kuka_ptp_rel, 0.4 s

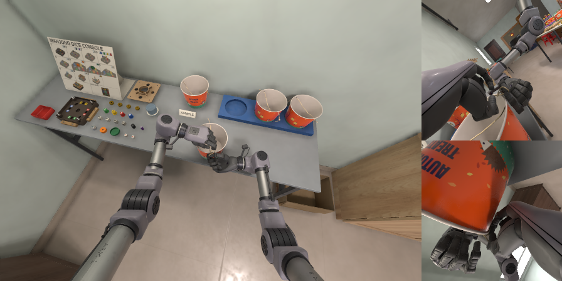R joints 17 -2 70 93 -88 93, 497 10 943, 9 74 66, -6 67 -74, 0, tips 14 42 108, 21 49 109, 5 44 64, -12 42 57, -28 39 52. L joints 38 -2 42 -110 99 75, 527 -5 954, -11 -58 -81, 23 78 -58, 3, tips 15 -33 108, 22 -60 110, 5 -44 74, -11 -40 66, -27 -38 60. Torso joints 501. Base. Head 0 62. Camera 224 0 1596, 47 0 -88, 0 -100 0

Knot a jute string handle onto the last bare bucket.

L: PTP_REL {A1 0.21, A2 -0.74, A3 -2.15, A4 -1.21, A5 -1.68, A6 0.74}
L: GRIP(3.6)
